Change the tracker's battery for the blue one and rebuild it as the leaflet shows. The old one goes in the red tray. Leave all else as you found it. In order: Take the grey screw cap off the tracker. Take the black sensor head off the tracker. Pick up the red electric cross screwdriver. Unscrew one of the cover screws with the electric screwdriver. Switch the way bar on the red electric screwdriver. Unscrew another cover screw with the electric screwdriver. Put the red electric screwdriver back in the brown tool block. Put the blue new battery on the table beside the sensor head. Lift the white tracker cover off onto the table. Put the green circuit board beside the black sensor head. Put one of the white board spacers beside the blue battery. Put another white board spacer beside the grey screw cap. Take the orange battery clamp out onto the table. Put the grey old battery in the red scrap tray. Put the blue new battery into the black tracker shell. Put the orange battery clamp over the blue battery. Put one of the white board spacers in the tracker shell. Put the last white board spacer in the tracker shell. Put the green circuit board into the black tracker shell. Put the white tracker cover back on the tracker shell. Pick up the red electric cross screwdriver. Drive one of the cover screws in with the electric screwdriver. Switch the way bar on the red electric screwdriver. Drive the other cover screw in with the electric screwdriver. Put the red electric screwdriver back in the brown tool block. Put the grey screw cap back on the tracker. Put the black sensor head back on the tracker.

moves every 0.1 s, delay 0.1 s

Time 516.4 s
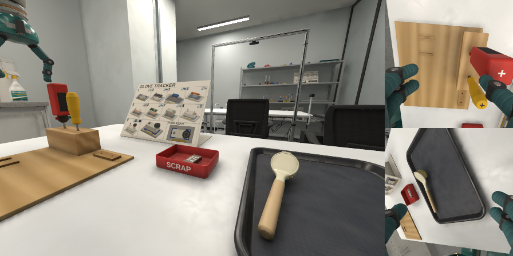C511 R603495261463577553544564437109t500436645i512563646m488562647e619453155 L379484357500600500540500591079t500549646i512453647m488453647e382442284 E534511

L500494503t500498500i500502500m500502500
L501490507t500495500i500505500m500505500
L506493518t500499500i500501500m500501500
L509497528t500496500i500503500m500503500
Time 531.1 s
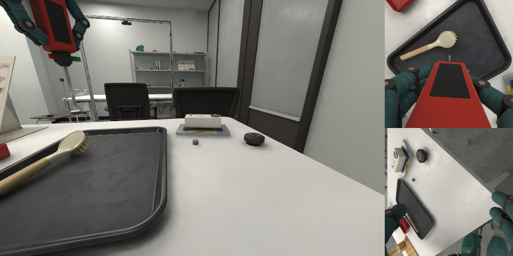C517 R591494280453577544556564447109t500436645i512563646m488562647e629452180 L435482329500600500552500585035t500527645i512474646m488474646e378444285 E522517

L522499515500516500500
L522500515500515500500
L522500515500515500500
L522499515500515500500
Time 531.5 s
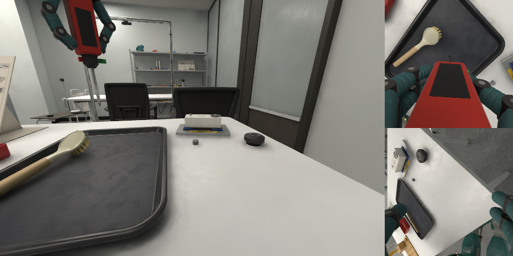C517 R591494280453577544556564447109t500436645i512563646m488562647e629452180 L445482335500600500571500571035t500527645i512474646m488474646e385450299 E522517

L521499515500515500500e518507522
L521499514500516500500
L522499515501516499500
L522500516501515499500e520501517
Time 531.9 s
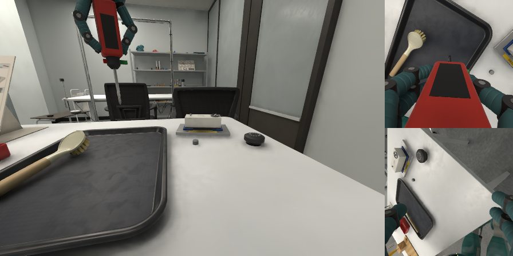C517 R591494280453577544556564447109t500436645i512563646m488562647e629452180 L454482342500600500585500552035t500527645i512474646m488474646e394453308 E522517

L522500516500515500500e521496515
L521500516500515500500e521495514
L522500516501516500500e520496512
L522500516501516500500e520494511
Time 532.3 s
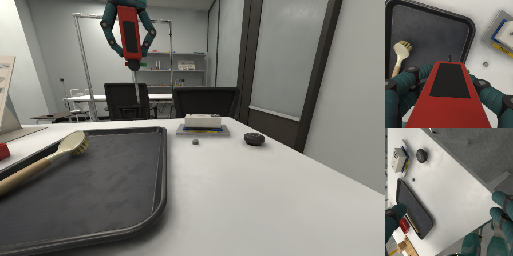C517 R591494280453577544556564448109t500436645i512563646m488562647e629452180 L463482349500600500595500531035t500527645i512474646m488474646e403451314 E522517

L522500515500515500500e522494511
L522498514500515500500e521493509
L522500515500515500500e522494509
L523498516501515499500e523492508
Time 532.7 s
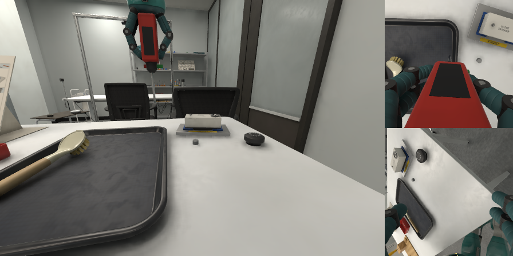C517 R591494280453577544556564448109t500436645i512563646m488562647e629452180 L473482356500600499600500508035t500527645i512474646m488474646e413449319 E522517

L523500516501515500500
L522500516501516500500
L523498516500516500500e526495506
L523499516500515500500
